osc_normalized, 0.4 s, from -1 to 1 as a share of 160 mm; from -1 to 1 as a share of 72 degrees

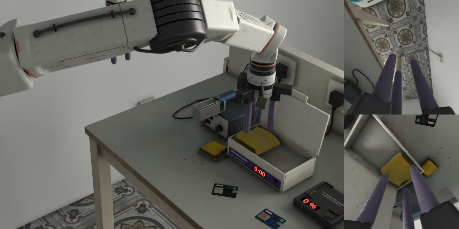R 720 -355 110, 0 1 -100, -100 -7 0, 56. L 647 172 113, 0 0 -100, 7 100 0, 40. Camera -214 -1190 919, 52 66 -54, 79 -62 1

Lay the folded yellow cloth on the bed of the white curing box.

[0.043, 0.166, 0.116, -0.009, 0.006, -0.154, 0.04, 0.001, -0.002, -0.001, 0.000, 0.000, 0.000, 0.32]
